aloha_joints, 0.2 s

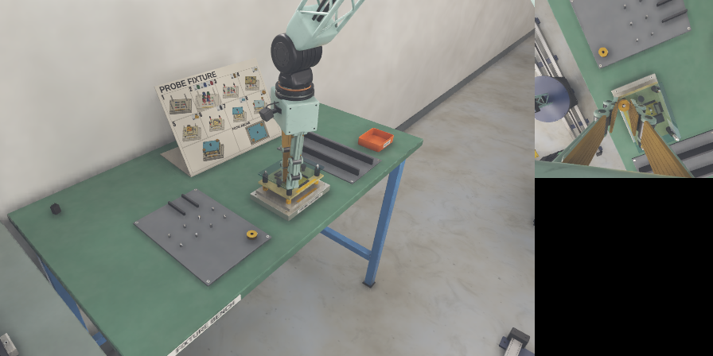R joints 10 41 101 -1 39 110, 806 -134 120, 0 -1 -100, 87 -49 0, 25. Torso joints 155. Base. Camera 277 534 710, 55 -60 -57, -73 -68 1
[0.168, 0.710, 1.754, -0.010, 0.677, 1.926, 0.14, 0.155, 0.000, 0.000, 0.000]

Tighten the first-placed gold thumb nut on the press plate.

[0.168, 0.708, 1.758, 0.000, 0.670, 2.267, 0.06, 0.155, 0.000, 0.000, 0.000]
